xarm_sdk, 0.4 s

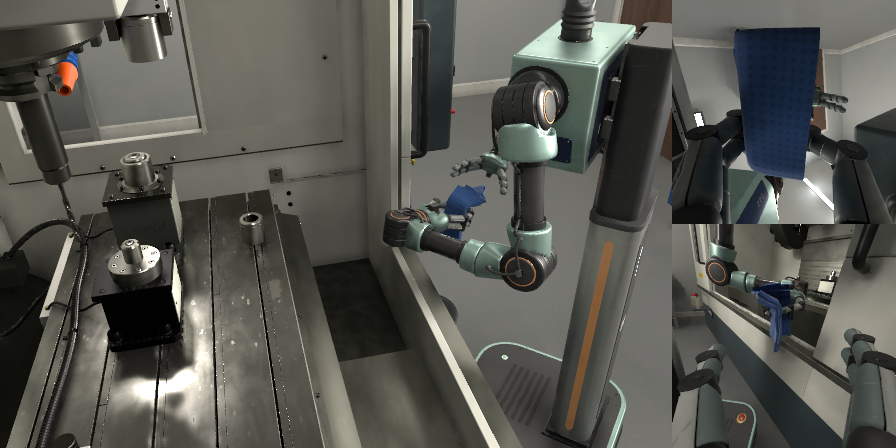R 285 -131 860, -3 100 -3, 98 4 21, 126, tips 0 -75 146, 12 74 147, -12 74 147. L 267 50 864, -24 -95 -20, 94 -28 18, 22, tips 0 11 140, 12 -29 145, -12 -28 146. Camera -271 1345 1693, 50 -69 -53, -83 -56 -5
right.set_servo_cartesian([285.3, -131.2, 860.3, 99.4, -77.6, 172.8])
right.set_gripper_position(850)
right.move_thumb(0.0, -74.9, 145.6)
right.move_index(11.5, 73.6, 146.7)
right.move_middle(-11.5, 73.6, 146.7)
left.set_servo_cartesian([267.5, 49.6, 863.8, 138.6, 74.7, 33.2])
left.set_gripper_position(150)
left.move_thumb(0.0, 10.7, 140.0)
left.move_index(11.5, -29.1, 145.3)
left.move_middle(-11.5, -28.3, 145.8)

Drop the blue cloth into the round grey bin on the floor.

right.set_servo_cartesian([285.7, -131.3, 860.1, 99.2, -77.9, 173.1])
left.set_servo_cartesian([271.8, 21.8, 874.5, 119.8, 77.3, 19.2])
left.set_gripper_position(50)
left.move_thumb(0.0, -5.1, 133.9)
left.move_index(11.5, -10.6, 140.4)
left.move_middle(-11.5, -7.5, 139.8)
